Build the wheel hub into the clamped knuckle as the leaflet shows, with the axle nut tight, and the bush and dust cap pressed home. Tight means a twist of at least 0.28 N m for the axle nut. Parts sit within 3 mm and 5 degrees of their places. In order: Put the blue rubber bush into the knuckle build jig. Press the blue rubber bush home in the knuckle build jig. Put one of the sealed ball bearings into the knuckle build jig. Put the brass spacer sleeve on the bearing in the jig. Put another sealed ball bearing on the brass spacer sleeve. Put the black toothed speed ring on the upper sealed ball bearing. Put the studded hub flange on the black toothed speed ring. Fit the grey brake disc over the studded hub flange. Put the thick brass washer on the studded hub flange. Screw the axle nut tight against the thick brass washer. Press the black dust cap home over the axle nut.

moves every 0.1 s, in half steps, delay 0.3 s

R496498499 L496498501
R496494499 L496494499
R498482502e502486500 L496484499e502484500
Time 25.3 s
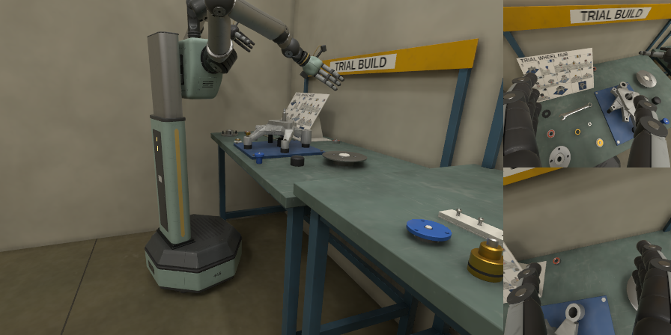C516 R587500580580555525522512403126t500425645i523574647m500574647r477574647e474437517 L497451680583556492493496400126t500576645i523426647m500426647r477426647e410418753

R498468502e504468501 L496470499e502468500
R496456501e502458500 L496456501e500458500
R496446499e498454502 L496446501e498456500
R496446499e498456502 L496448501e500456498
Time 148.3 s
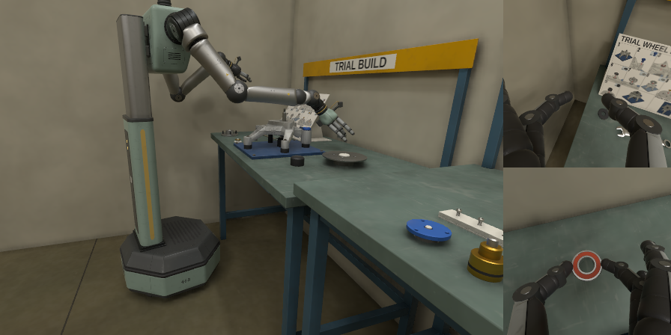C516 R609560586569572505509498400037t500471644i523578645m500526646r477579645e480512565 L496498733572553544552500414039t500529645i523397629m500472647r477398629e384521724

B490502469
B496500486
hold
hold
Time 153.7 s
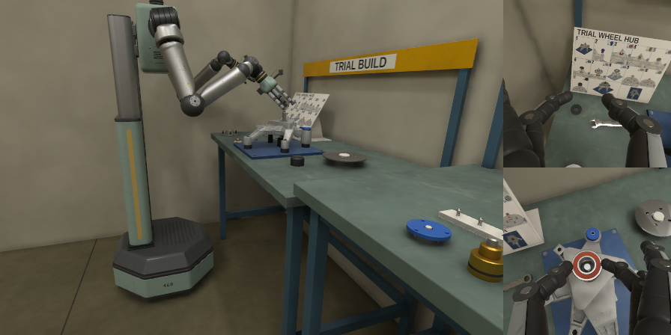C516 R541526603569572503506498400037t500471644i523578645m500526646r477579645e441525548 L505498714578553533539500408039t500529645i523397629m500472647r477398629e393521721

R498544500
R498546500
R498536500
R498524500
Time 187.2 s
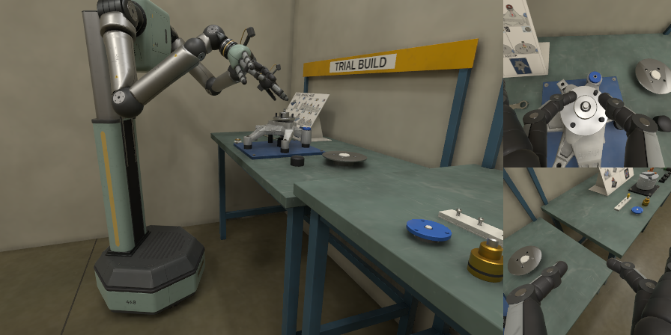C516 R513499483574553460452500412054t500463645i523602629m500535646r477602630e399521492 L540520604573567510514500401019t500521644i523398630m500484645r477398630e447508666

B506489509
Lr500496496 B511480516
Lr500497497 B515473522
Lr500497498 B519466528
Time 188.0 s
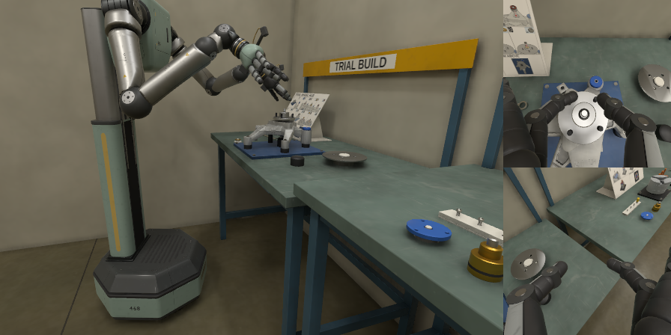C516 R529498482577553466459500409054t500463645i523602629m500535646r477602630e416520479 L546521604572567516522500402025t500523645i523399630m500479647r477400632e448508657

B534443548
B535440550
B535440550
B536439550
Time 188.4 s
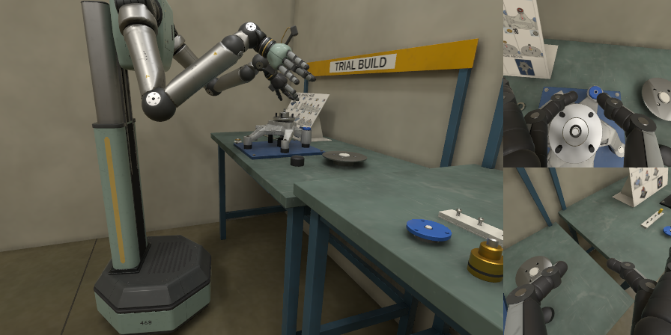C516 R553498480581553476472500404054t500463645i523602629m500535646r477602630e444520463 L555520604570567525534500406025t500523645i523399630m500479647r477398629e452508643

B535441549
B533444547
B531447544
B528451541
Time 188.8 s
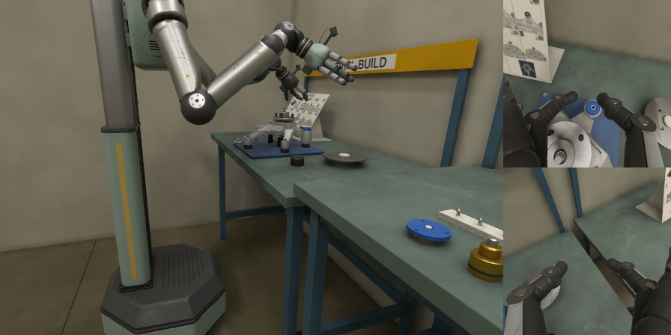C516 R583498483584553489486500401054t500463645i523602629m500535646r477602630e477521449 L566520605565567536548500412025t500523645i523399630m500479647r477398629e458508629

B525457536
B522462532
B517469525
B513476519
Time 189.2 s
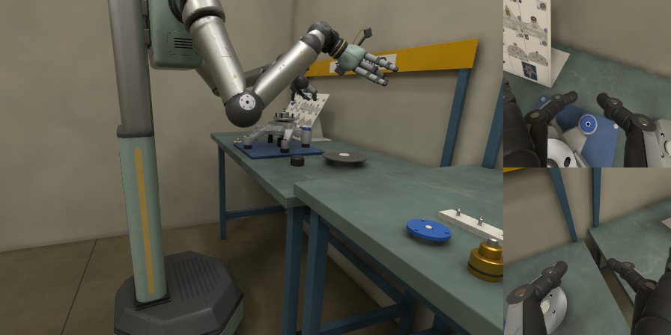C516 R608499489585553500499500400054t500463645i523602629m500535646r477602630e505520442 L575521608560567544559500419025t500523645i523399630m500479647r477398629e464508618

B509483513
B504491507
hold
hold
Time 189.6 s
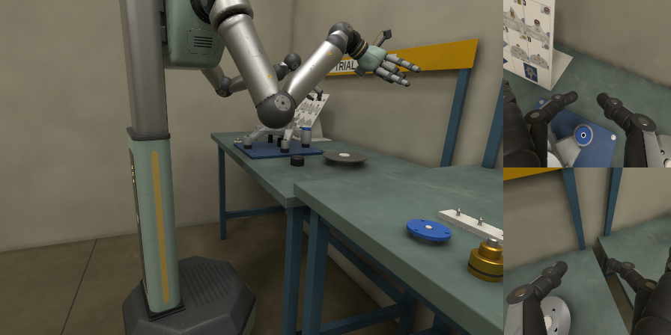C516 R621499494584553506506500400054t500463645i523602629m500535646r477602630e520520440 L580521610557567548564500424025t500523645i523399630m500479647r477398629e468508613

hold
hold
hold
hold
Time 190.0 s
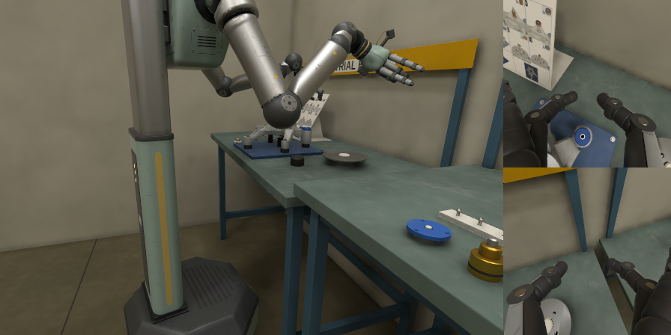C516 R621498494585553506507500400054t500463645i523602629m500535646r477602630e521521440 L579520610556567548565500424025t500523645i523399630m500479647r477398629e468508613

hold
hold
hold
R498498502498498500500 L500500500
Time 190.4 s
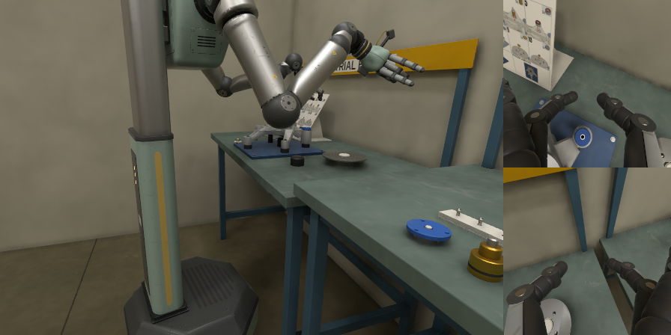C516 R622499494584553506507500400054t500463645i523602629m500535646r477602630e520521440 L580521610556567548565500424025t500523645i523399630m500479647r477398629e468508613

R505502511490490497500t500503500m500497500 L511506493500506500500
R511504524483482494500t500507500m500493500 L527512484500514500500
R521510539471468490500t500510500m500490500 L546522472500522498500
R527516554460456486500t500511500m500489500 L564530463501528496500
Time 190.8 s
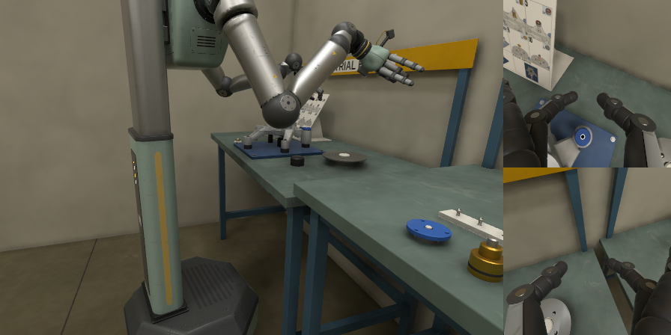C516 R622499495584553507509499400054t500463645i523602629m500535646r477602630e521520440 L580521610557567548565500424025t500523645i523399630m500479647r477398629e468508611

R528524562454450483500t500502500m500497500 L575536458503532496500
R525532564454446483500t500507499i500496503m500490498r500498502e542460472 L579538457502536498500
R523542564454444485500t500501500i500501500m500499500r500500499e539464479 L573540454500538498500
R517550563456442486500t500504501m500498501e538464485 L561538452501536496500e525498455
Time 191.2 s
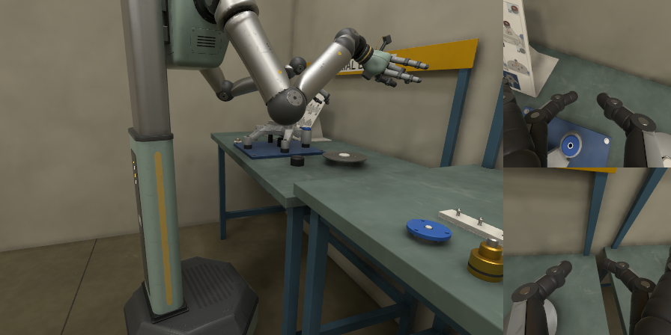C516 R627502504586549516532473409034t500473645i523603629m500525646r477602630e527515434 L592526603565566538550500414026t500523645i523399630m500479647r477398629e471514598

R514558561456440486500t500503500i500501499m500496500r500501499 L547538450501536496500e518496470
R508562556458440486500t500509498i500495504m500486496r500499500 L533534454501536496500e513496480
R503568551460438486500t500502500i500501500m500500501r500504497 L515528462507536495500
R498574544462436486500m500504501 L504518472513532494500
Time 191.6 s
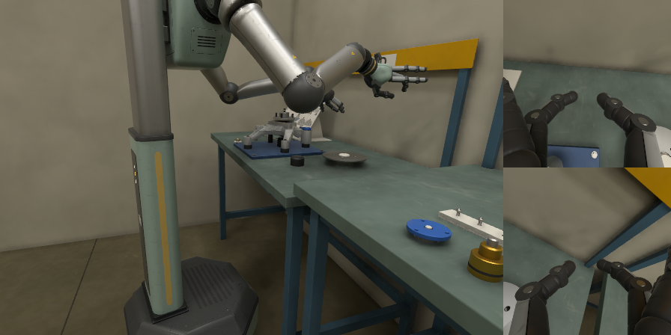C516 R633512518580549533559442444029t500475645i523602629m500522646r477599632e535507430 L608535592573566520526501403026t500523645i523399630m500479647r477398629e477514587

R491574535466434485500r500504496 L498512484519530493500
R486574530468432483500r500504496 L496510487521530493500
R481572520472432482500t500499500 L494508487521528493500
R476568511476432483500r500502498 L494508487521528493500
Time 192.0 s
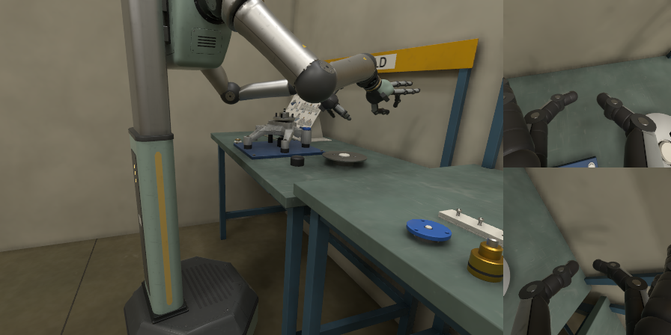C516 R634528528566555551567426494022t500479645i523602629m500519646r477600632e541501430 L611541584578562506502507400026t500523645i523399630m500479647r477398629e476515588

R472558498480432481500 L494508487521528493500
R467550489483430479500 L491508489521528495500
R461538476489428478500 L491506489521528495500
R456526466493430477500r500505496 L491506489521528493500
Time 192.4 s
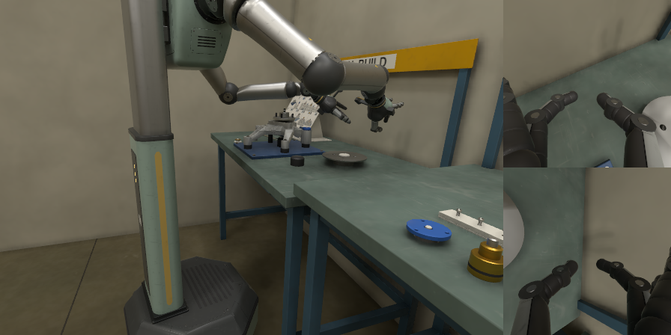C516 R630544532543560567548422539025t500478645i523603629m500521646r477598633e545497430 L611543581582558498481524405026t500523645i523399630m500479647r477398629e473515592

R450514451497432477500 L490506488521528493500e498490528
R444504442501432480500r500504496 L488508488521528493500e498488528
R444504436504440482500r500503497 L486508486521528493500e499488524
R450510440506454487500r500503497 L486508486521526493500
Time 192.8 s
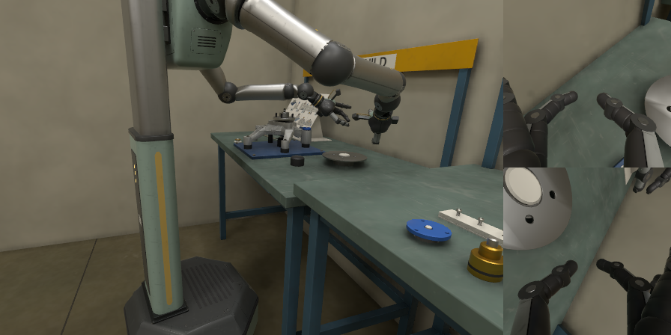C516 R621552526515561578507421561025t500478645i523603629m500521646r477599633e549490428 L609546578583555490464540416026t500523645i523399630m500479647r477398629e472514598

R467524463503472494500 L486506488521528493500
R488530488500490498500 L486508488521528495500
R496522501 L486508488521528495500
Rr500504496 L484508486521528493500
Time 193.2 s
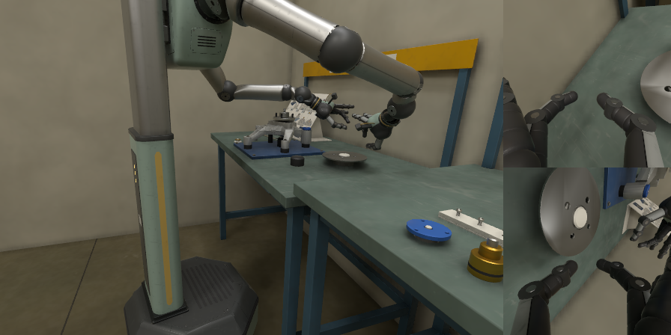C516 R610554513491558581475420555025t500478645i523603629m500521646r477600632e551485426 L607548575583553482450554432026t500523645i523399630m500479647r477398629e471512603

L482506485521528493500
L480506485521528493500
L480506485521528493500
L482508485521528495500
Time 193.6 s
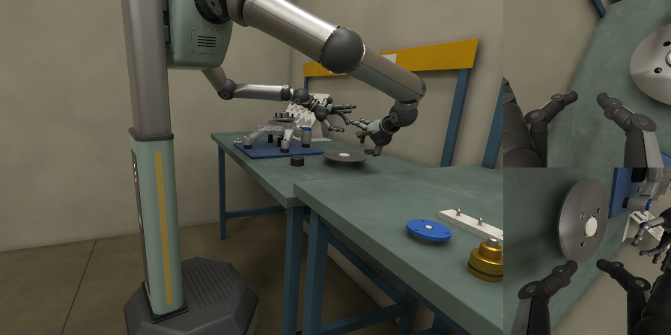C516 R609558513489558581474420554025t500478645i523603629m500521646r477600631e552486428 L604550572581553473441566454026t500523645i523399630m500479647r477398629e470510607

L482508487521528495500
L482508485521528493500
L482506485521528493500
L480506485521528495500
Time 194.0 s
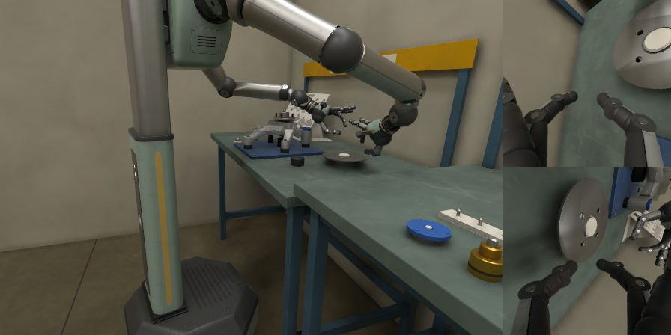C516 R609558513489558581474420554025t500478645i523603629m500521646r477600631e552486428 L600552569577554465437575478026t500523645i523399630m500479647r477398629e471507610

L480508485521528495500
L482506485521528493500
L482508485521528493500
L482506485521528493500
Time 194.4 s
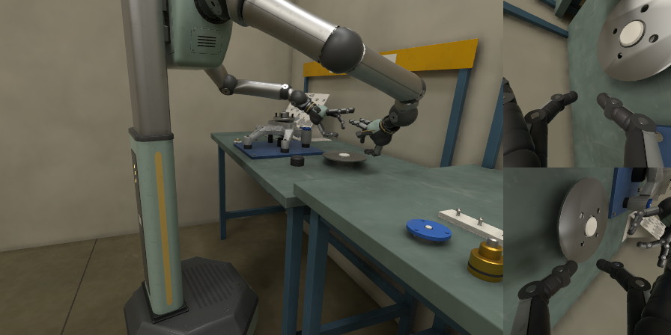C516 R609558513489558581474420554025t500478645i523603629m500521646r477600631e552486428 L597554565571557458439579504026t500523645i523399630m500479647r477398629e472504613

L482506485521526495500
L482508485521526495500
L482508485521528493500
L482508485521528493500e519476507
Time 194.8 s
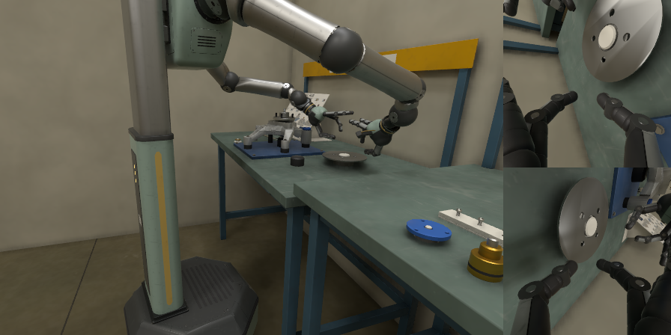C516 R609558513489558581474420554025t500478645i523603629m500521646r477600631e552486428 L593556562565560453447580528026t500523645i523399630m500479647r477398629e474501615

L482506485521526495500
L482504487521524495500
L485504490515520496500
L491502493510514497500
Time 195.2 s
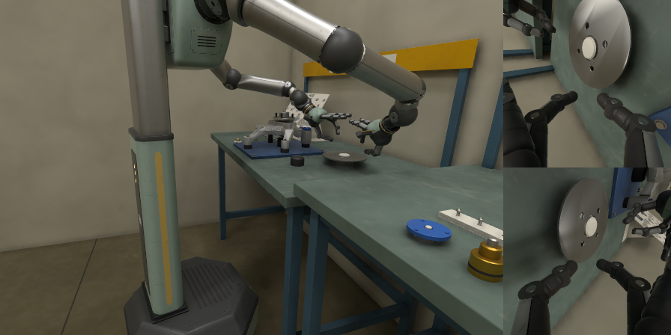C516 R609558513489558581474420554025t500478645i523603629m500521646r477600631e552486428 L589558559558565451459576551026t500523645i523399630m500479647r477398629e477496617

L493500495
hold
L498498502500500500500
hold
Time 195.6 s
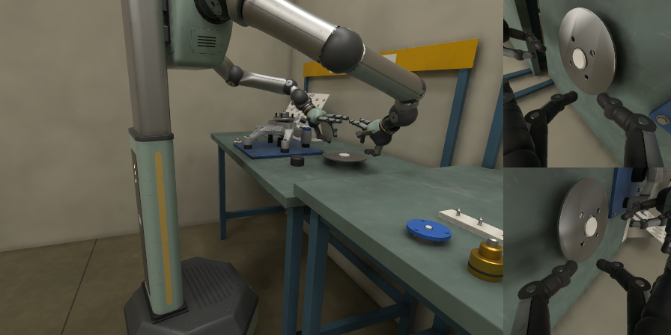C516 R609558513489558581474420554025t500478645i523603629m500521646r477600631e552486428 L587560556554568450468571563026t500523645i523399630m500479647r477398629e479494617

hold
hold
R496496501
R494496503
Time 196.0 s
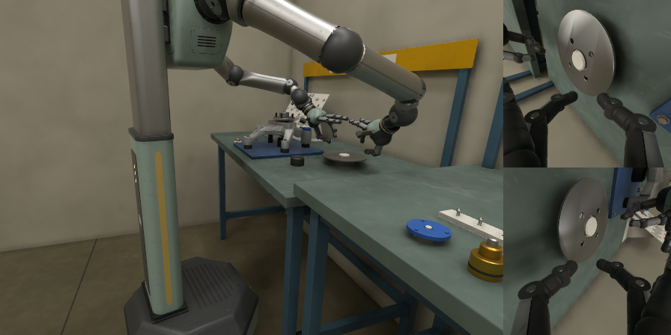C516 R609558513489558581474420554025t500478645i523603629m500521646r477600631e552486428 L587560556553569450468571563026t500523645i523399630m500479647r477398629e479494617

hold
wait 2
R496512499500498500500 L494512499
R494526497 L492528497
R492538499 L493540495
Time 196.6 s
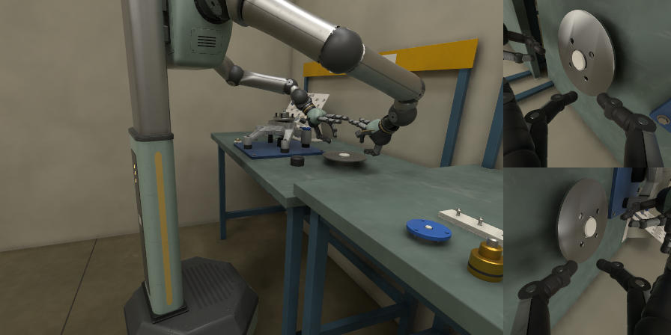C516 R609558513489558581474420554025t500478645i523603629m500521646r477600631e552486427 L587560556553569450468571563026t500523645i523399630m500479647r477398629e479494617

R492544497500498500500 L495544495500498498500
R494546499 L494546497
R494540503 L496544497
R491526509 L501528492
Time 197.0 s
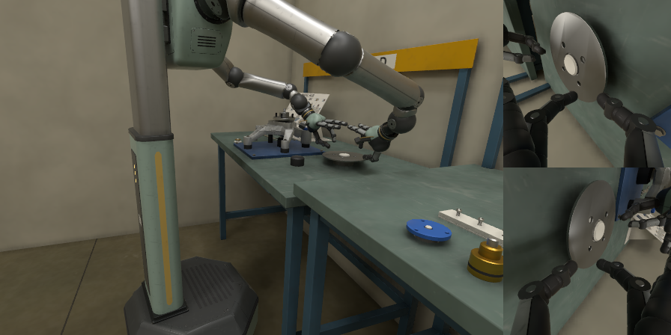C516 R608566512488558581473420554025t500478645i523603629m500521646r477600631e552488432 L586568556554568451468571563026t500523645i523399630m500479647r477398629e478498614

R490512515 L504512486
R487502518 L506502485
R487498518t500501500m500499500r500502498 L506498483t500499500m500502500
R490496511t500504500m500496500 L504496488t500495500m500506500
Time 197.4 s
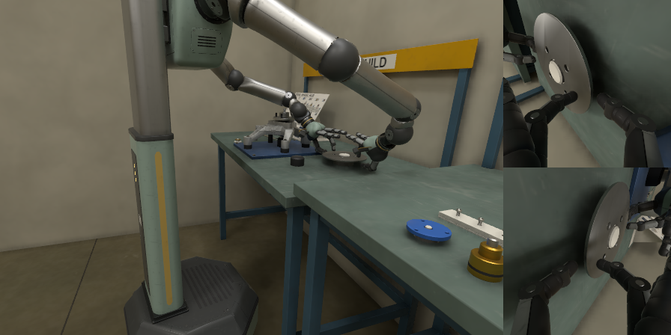C516 R607573514488558581473420553025t500478645i523603629m500521646r477600631e553491436 L587574554554568451468571563026t500523645i523399630m500479647r477398629e479500610

R493496507 L501498494
Rt500504500m500496500r500503497 Lt500495500m500506500
R496498501t500504500m500496500 Lt500501500m500503500
Rt500504500m500496500 Lt500495498i500500499m500509496r500501501
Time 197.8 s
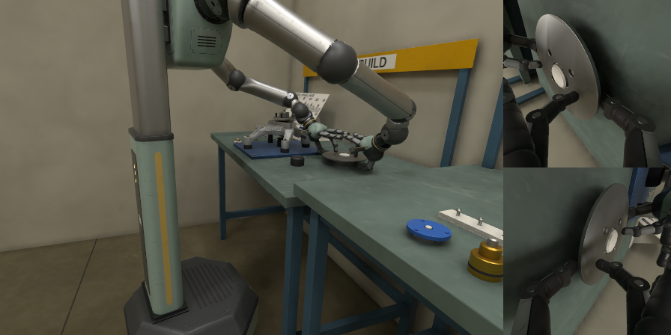C516 R606573517488558581473420554020t500480645i523603629m500518646r477599632e552492436 L588575551554568451468571563019t500520645i523399630m500483647r477398629e481500608

Rt500504500m500496500 Lt500489496i500503502m500517492r500506505
Rt500504500m500496500 Lt500485494i500506505m500523489
Rt500499500m500496500 Li500506504r500506505
Rm500495500 Li500504503r500506505
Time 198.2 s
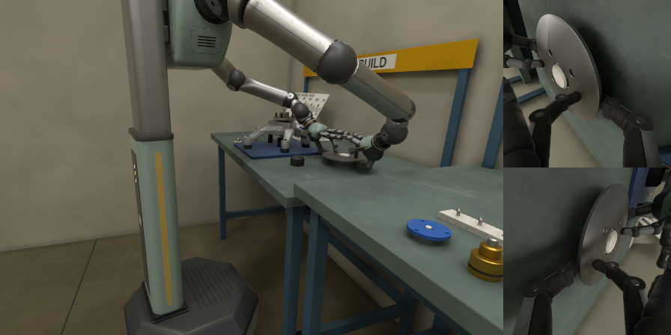C516 R606573517488558581473420554012t500484645i523603629m500514646r477599633e552492436 L588574551554568451468571563016t500519645i523402633m500485646r477399631e481500608

Rt500505498i500498501m500493497r500503497 Li500503502r500507505
Rt500512495i500494505m500486493r500500499 L498498502502500502500r500507505
R498490500t500517493i500494505m500480489r500497503 L498490502i500501500r500507504
R498480500i500494505r500495504 L498482502i500499499r500507504
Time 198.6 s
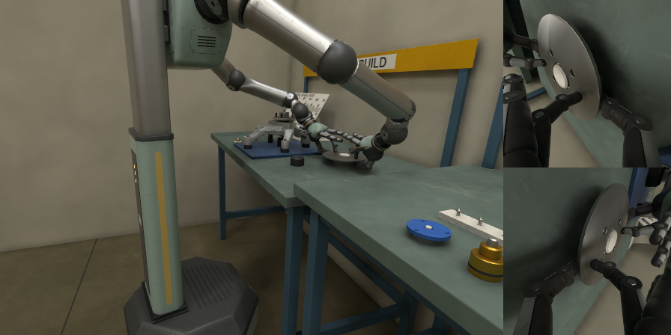C516 R606573517488558581473420553010t500483645i523602629m500511647r477599633e552492436 L588574551555567450469572562014t500518644i523411640m500486646r477407637e481500608

R498468500t500515494i500494505m500481491r500495504 L498470502
R496458501i500493505r500495503 L496460501m500520491r500506503
R496442499i500493504m500483492r500496503 L494444501
R498428500i500493504 L496430501r500505502
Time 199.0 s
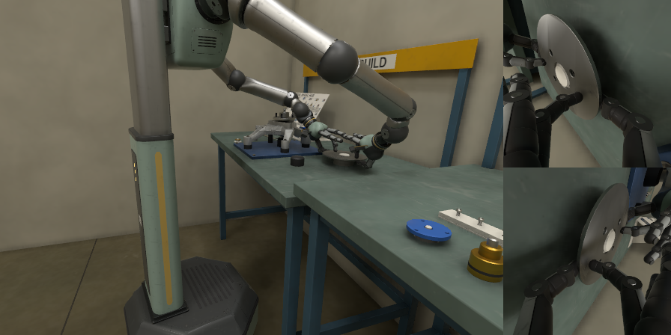C516 R606570517488558581473420553007t500484645i523595635m500509645r477594637e552491434 L589572551554567450468572562014t500518644i523415643m500487646r477415642e480500610

R498416500t500516493i500493504 L496416499r500504502e511466524
R498410500i500493504 L496412499504500503500e513464524
R498406500i500493504 L496408501e513464522
R498406502i500493503 L494408501e514464518
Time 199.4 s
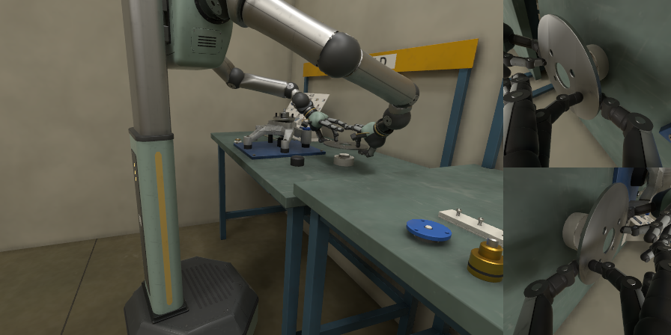C516 R606557517488558581473420553007t500484645i523587640m500509645r477589640e551487427 L588558551555567450468572562013t500518644i523415643m500487646r477420644e480496615

R493406507 L489410507e509462521
R486410516 L484412516504500501500e505462525
R474418529 L471420530e493464533
R466424542500498498500 L462428541e483468538
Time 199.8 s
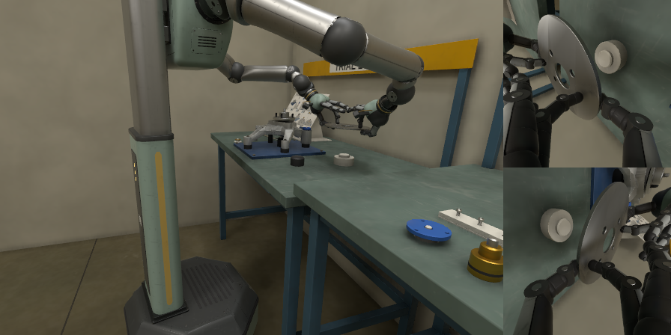C516 R605537517488558581473420553007t500484645i523578644m500509645r477589640e551480420 L588539551555568451468572562013t500518644i523415643m500487646r477422645e481489620

R457438550 L454442552e472472541
R451446558 L449452558502500502500e464474543
R447460561 L445464563e453478544
R445468563m500485493r500499500 L442470565e450480541
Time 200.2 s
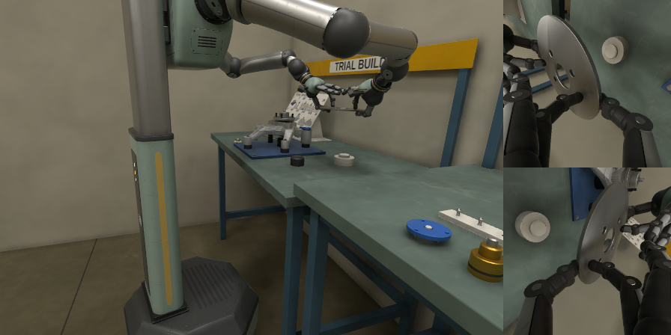C516 R599522526487557581472420553007t500484645i523578645m500509645r477589640e551478419 L581524560555567451468571562014t500518644i523415643m500487646r477422645e475483629

R442472565 L442476567e448480539
R442478565498498500500e513512534 L442482567e444480537
R442482567r500496502e515514540 L442486569504500503500e441480534
R442486567r500494503e514518544 L442490569e439480530
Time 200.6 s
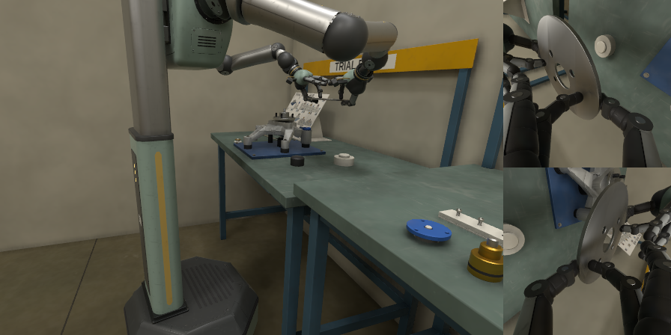C516 R588516540487558581472420553007t500484645i523578645m500508645r477588641e552481422 L570518574555567451467572561014t500519645i523415643m500487646r477422645e463480639

R442488567e513520548 L440492568e438480528
R442488567t500517493r500495503e513520552 L440492566e438480524
R440490566r500495502e512520556 L442492567e439478520
R440490566 L442494567e439476518
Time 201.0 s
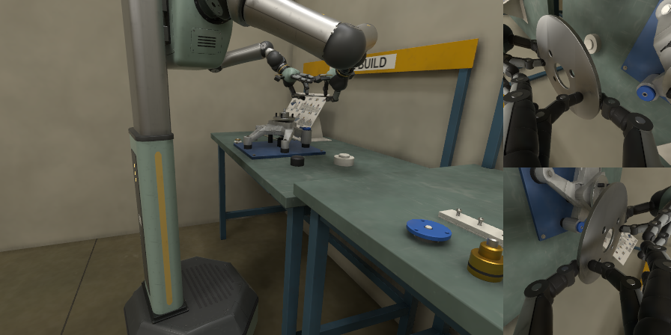C516 R576514555486558580472420553006t500484645i523578645m500508645r477583643e554485431 L558515589555567451467572561014t500519645i523415643m500487646r477422645e448476646

R442492567 L442496567504500501500e439476514
R442498565 L442500567e438474511
R440502564 L442506567t500485494m500518492
R443510561 L445514563506500503500
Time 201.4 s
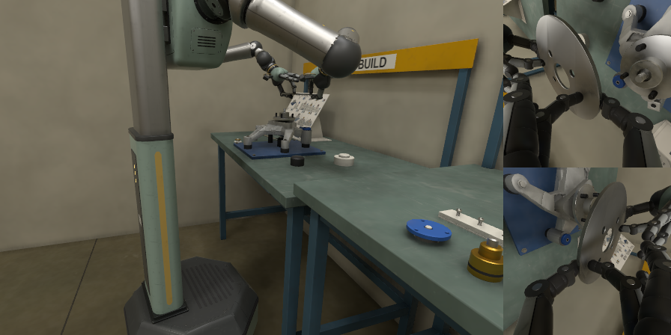C516 R564513570486558580472420553006t500484645i523578645m500508645r477578645e556489443 L546515604556567451467572561014t500519645i523415643m500487645r477422645e432472650

R452528554500498500500 L452530554
R462548541 L462550543504498503500
R479558519498498498500t500516492m500486494 L479560521
R494558503 L494560503
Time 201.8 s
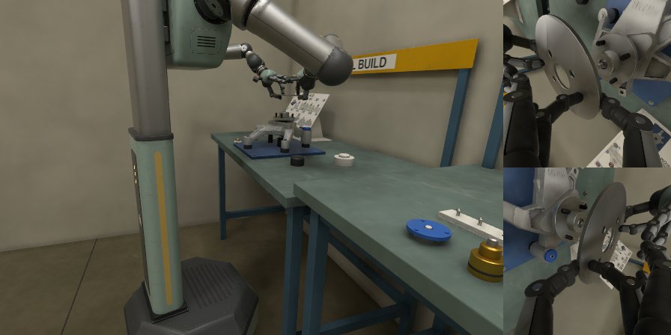C516 R553517584486558581472420552006t500485645i523578645m500508645r477578645e555495455 L534518618556567452467572561014t500519645i523415643m500487645r477422645e419467651

R501546494 L501546496
R499532494 L499532494
R497512495 L499514496506500503500
R497502495 L496502497
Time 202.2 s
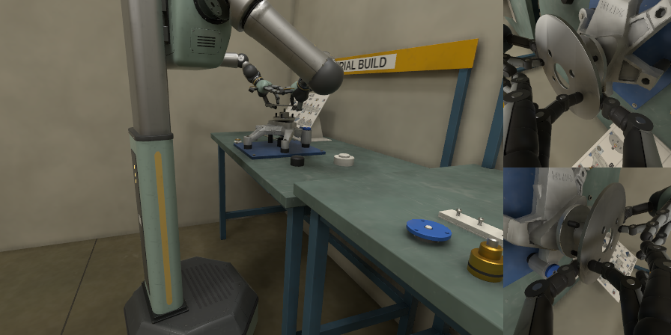C516 R551529588485558580471420552006t500485645i523578645m500508645r477578645e551500457 L532531621556567451466572561014t500519645i523415643m500487645r477422645e417471650

hold
hold
hold
L498496498506500503500
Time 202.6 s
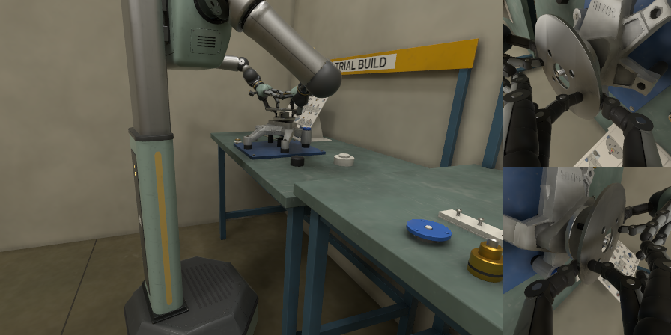C516 R550532587485557580471420552006t500485645i523578645m500508645r477578645e550501456 L532533621556567452466572561015t500520645i523415643m500487645r477422645e417471650

R501494494 L498496498
R501494492496500497500
Rt500517492m500487495
hold
Lt500484493m500518493
